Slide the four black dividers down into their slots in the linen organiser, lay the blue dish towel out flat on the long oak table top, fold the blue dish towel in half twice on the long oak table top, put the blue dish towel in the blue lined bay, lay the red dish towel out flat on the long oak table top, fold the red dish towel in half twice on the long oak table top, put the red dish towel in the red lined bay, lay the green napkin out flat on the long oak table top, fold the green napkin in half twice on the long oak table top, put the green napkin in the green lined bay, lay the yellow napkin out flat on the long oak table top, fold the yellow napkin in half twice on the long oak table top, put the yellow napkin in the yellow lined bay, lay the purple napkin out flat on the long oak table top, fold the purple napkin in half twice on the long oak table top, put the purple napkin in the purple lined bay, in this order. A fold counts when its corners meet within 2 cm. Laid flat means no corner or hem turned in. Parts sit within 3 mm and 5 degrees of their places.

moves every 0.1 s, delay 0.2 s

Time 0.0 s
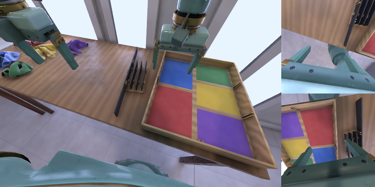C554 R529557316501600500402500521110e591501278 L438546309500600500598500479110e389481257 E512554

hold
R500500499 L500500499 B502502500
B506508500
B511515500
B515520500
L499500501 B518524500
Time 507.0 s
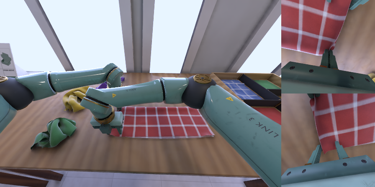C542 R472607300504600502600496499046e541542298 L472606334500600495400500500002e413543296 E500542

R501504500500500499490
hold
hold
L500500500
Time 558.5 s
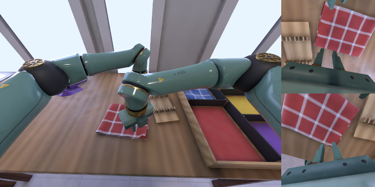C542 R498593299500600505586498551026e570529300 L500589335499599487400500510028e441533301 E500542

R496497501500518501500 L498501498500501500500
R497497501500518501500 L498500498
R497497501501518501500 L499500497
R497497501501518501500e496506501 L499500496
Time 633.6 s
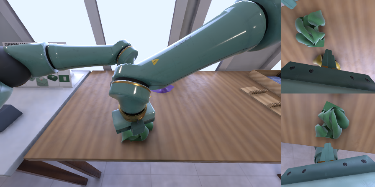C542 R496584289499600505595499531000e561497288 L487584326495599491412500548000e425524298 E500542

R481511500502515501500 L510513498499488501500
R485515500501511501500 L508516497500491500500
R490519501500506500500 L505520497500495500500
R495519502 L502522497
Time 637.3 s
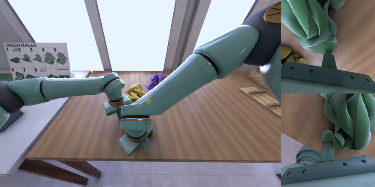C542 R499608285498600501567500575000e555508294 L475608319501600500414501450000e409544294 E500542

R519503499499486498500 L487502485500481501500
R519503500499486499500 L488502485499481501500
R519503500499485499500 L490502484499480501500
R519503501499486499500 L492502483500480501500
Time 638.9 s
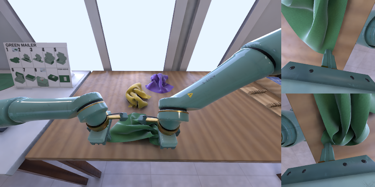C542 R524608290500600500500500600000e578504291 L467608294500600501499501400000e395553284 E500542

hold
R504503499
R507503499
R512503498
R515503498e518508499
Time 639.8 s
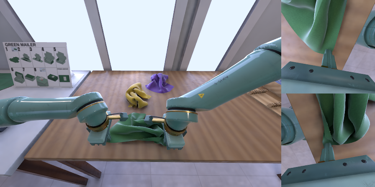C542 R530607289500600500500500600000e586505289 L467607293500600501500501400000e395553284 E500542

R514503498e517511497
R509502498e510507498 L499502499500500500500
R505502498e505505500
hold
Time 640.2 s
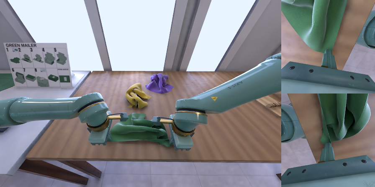C542 R536608290499600500500500600000e596511288 L467608294500600501500501400000e395554284 E500542

hold
hold
hold
R501499500 L500499500
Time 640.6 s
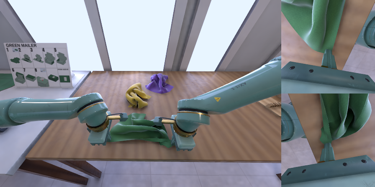C542 R537608289500600500500500600000e597512287 L467608294500600501500501400000e395554284 E500542

R501495500 L499495500
R500488501 L499487500
R499482503500501500500 L500481500500501500500
R498483507497505501500 L501484500500507500500
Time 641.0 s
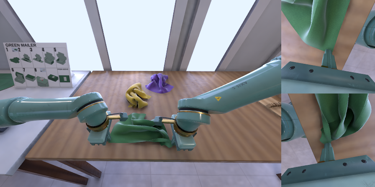C542 R538607289500600500500500600000e597511286 L466607293500600500500500400000e395553284 E500542

R497486512494509502500 L502490500500514500500
R495487515493511502500 L501494500500518500500
R494488516493512501500 L500494500500518500500
R494488517493512502500 L500494500500518500500
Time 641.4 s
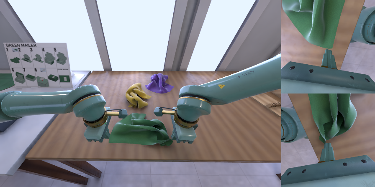C542 R537600292499600495507505600000e600509284 L467601294500600500489501401000e395549285 E500542

R494489518493512502500 L501494500500518500500
R494489518493512502500 L501494500500518500500
R494488518493512502500 L501494501500518500500
R495488518493512502500 L501494501500518500500
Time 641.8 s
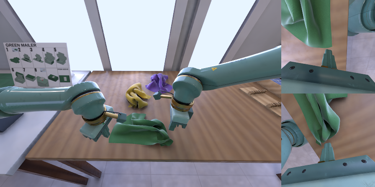C542 R534595300494599485525516595000e599510285 L467598294500600500462501407000e395546286 E500542

R495489518493512502500 L501494500500518500500
R494490517494511502500 L500495500500517500500
R493493516494511503500 L500495500500517500500
R492498513494511504500 L501497500500518500500
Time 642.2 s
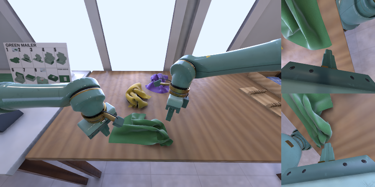C542 R532590308488596476541527587000e597512287 L468596294500600500438501421000e395542286 E500542

R492502511495511505500 L501499500500519500500
R492504511495510505500 L501499500500518500500
R492504511495510506500 L500499500500518500500
R490504511495510506500 L500499500500519500500
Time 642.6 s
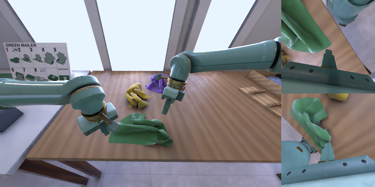C542 R528589314478593470553537576000e596516289 L468595294500600500419500441000e395540286 E500542

R490504511495511506500 L501499500500519500500
R490504511495511505500 L501499500500518500500
R491505511495511506500 L501500501500518500500
R490504511495510506500 L501500500501518500500
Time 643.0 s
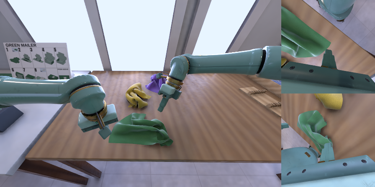C542 R524591319465588467560548564000e596522291 L468594294500600500406500467000e396538286 E500542

R491504511495510506500 L501499500501518500500
R491504511495510505500 L500499500500518500500
R491504510495510505500 L500499500500516500500
R493503507497507504500 L501499500500512500500
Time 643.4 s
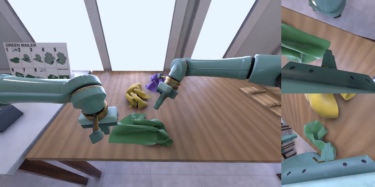C542 R520593324453581466565558549000e595528293 L469594295500600501400500494000e396536287 E500542

R496501504498504503500 L501500499500508500500
L500500499500504500500
R499500500500501500500
hold
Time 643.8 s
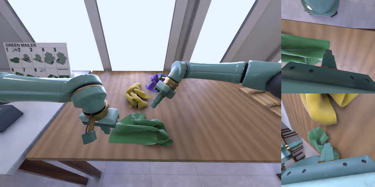C542 R517594328445577467566564539000e594532294 L469594295500600500401500513000e397535287 E500542

hold
L501502499500498500540
Re500496500 L502505499500497500540
L503510498500495499538
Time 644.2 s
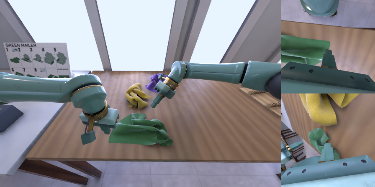C542 R517594328444577468566564538000e594532294 L469594295500600500401500514000e397535287 E500542

L505513498500492499500
L506515498500491499500
L507517497500492499500e505510503
L504518497500495499500
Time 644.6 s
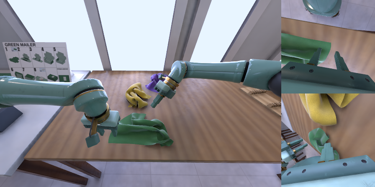C542 R517593327444577468566564538000e594530294 L470598294501600500400501506044e397537287 E500542

L501516499
L499512499
L499507500
hold
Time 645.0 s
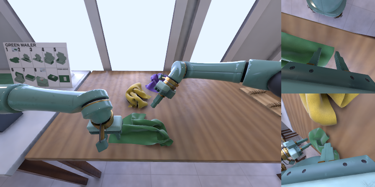C542 R517594328444577468566564538000e594531294 L472606293502600500400502498044e399542288 E500542

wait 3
L500501500
hold
L500502500
hold
L500503500
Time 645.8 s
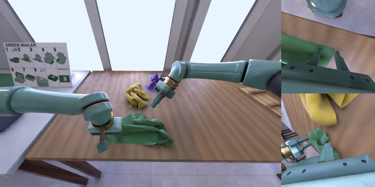C542 R517594328444577468566564538000e594531294 L472608294502600500400502498044e399544288 E500542

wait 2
L500503500500500500497
L500503500500500500496
hold
L500503500500500501497
hold
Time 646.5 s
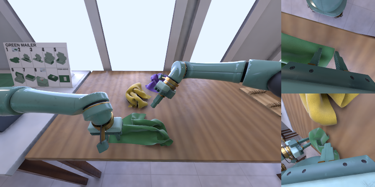C542 R517594328444577468566564538000e594531294 L472608294503600500400503498041e399544288 E500542

L500503499500500500497
hold
L499503499500500501497
L499503499500500501500
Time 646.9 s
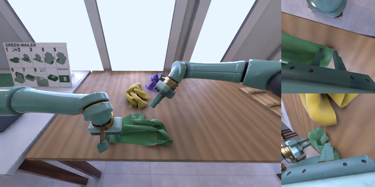C542 R517594328444577468566564538000e594531294 L472608294503600500400503498035e399544288 E500542

L499503499500500501497
hold
L499503499500500501497
hold
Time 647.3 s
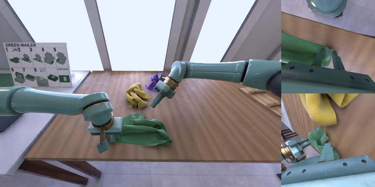C542 R517594328444577468566564538000e594531294 L472607294503600501400503498029e399544288 E500542

L499503500500500501497
hold
L499503499500500500497
hold
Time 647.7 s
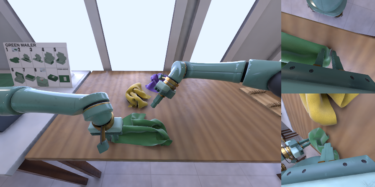C542 R517594328444577468566564538000e594531294 L472607294502600501400502498024e399544288 E500542

L499503499500500501497
hold
L499503500500500501497
hold
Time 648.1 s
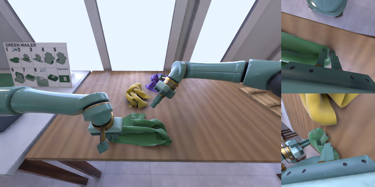C542 R517594328444577468566564538000e594531294 L472607294503600501400503498018e399544288 E500542

L499503499500500501497
hold
L499503499500500500497
hold
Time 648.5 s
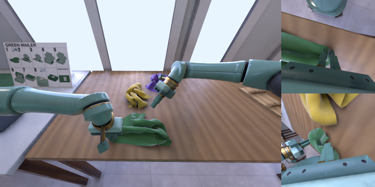C542 R517594328444577468566564538000e594531294 L472607294502600501400502498013e399544288 E500542

L499503500499500501497
hold
hold
hold
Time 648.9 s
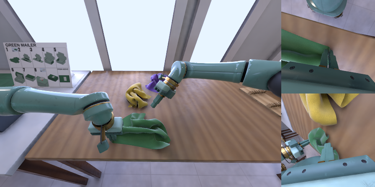C542 R517594328444577468566564538000e594531294 L472607294502600500400502498005e399544289 E500542

hold
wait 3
R500498499501498499540 L498501500
R501495499503496496540 L498498500501502500500
R501491498505493493540 L497491500501504501495
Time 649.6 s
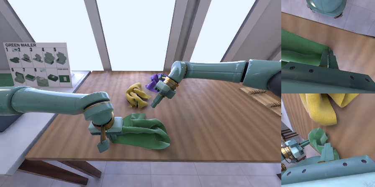C542 R517594328444577468566564538000e594531294 L472607294502600500400502498005e399544289 E500542

R501489496507491490540 L496485500500505501500
R501489495508489488540 L494484501500505501500
R500489495509488488540 L491486502500507501500
R498492495508488491535 L488488504500511501500
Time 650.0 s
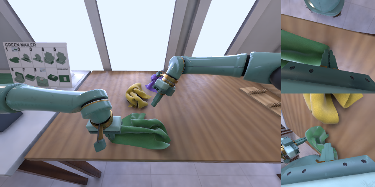C542 R517591327455584469568555549000e591525294 L471604294501600500400501503002e398541288 E500542

R498495495507487494500 L485490507500516500500
R497496495507487495500 L481493509500518500500
R496496495507487495500 L478494510500518500500
R496497495506487495500 L477496510500519501500
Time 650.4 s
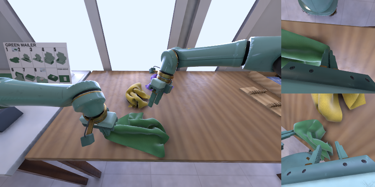C542 R517587325473592473563539567044e585517294 L466599296501600500402501520002e394536285 E500542

R496498495506487495500 L477497510500519501500
R495499495507487496500 L477497509500519500500
R495499495507487496500 L478496508500519500500
R495499495507487495500 L478497507500518500500
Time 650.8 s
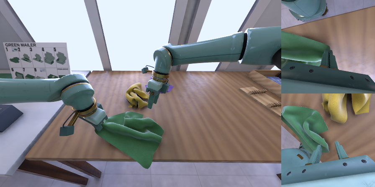C542 R515586323485596478551527582044e580512294 L456597300500600500412500547002e387533279 E500542

R495500495506487496500 L477499507500518500500
R493500495505488498500 L477500505501517500500
R491500494504489499500 L477499504501516501500
R491501494504490499500 L477500503500515501500
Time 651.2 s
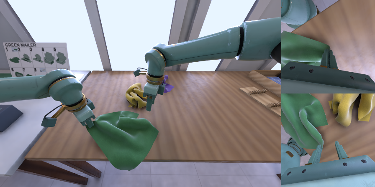C542 R513586321495599486535515593044e575509293 L446596304501600500428501569002e381532272 E500542

R491501493503490499500 L477501501500515500500
R490501494503489500500 L476500501500515500500
R490501494503489500500 L476500501500515501500
R490502494503489500500 L476500502500515501500
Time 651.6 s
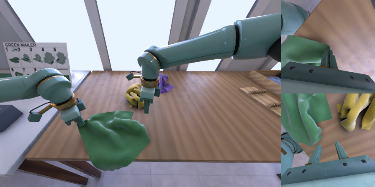C542 R509587319498600491519509598044e572507293 L435596305501600500446500584002e376531265 E500542

R490502494504490500500 L475499502500515500500
R491501495504490499500 L476499501500514500500
R492501495503490499500 L478500501500513500500
R494501496502493500500 L484500501500510501500
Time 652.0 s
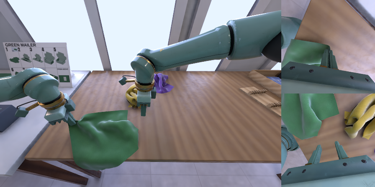C542 R505588317499600496503504600044e568507293 L425597306501600500467501594002e372532257 E500542

R496501497501496500500 L491500501500507501500
R499500498501498500500 L496499501
hold
hold
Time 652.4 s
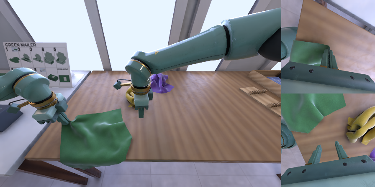C542 R502588315501600499492501600044e566506293 L417597307500600500482500598002e370533253 E500542

hold
hold
hold
L501500499 B500501500
L503500499 B500502500
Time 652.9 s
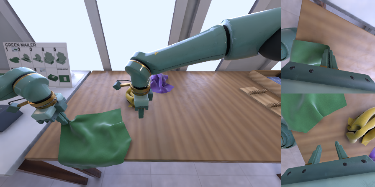C542 R502588315501600500491500600044e566506293 L417597307500600500482500598002e370533253 E500542

L504500499 B500504500
L505499499 B500505500
L507499499 B500507500
L509499499 B501509500
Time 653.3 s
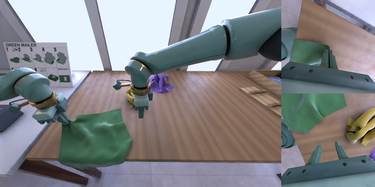C542 R502588315501600500492500600044e566506293 L418597307500600500482500598002e370533254 E500542

L510500499e503495506 B501510500
L511500500 B500511500
R500499499 L513499499 B500512500
L514499498 B501514500
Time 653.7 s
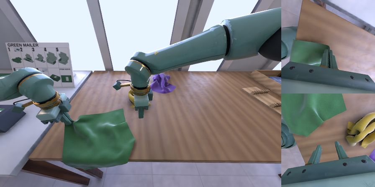C542 R502588315501600500492500600044e566506293 L422597307500600500482500598002e371532256 E500542

L515500499 B501515500
L515500500 B501515500
L516499499 B501515500
L517499498 B500516500
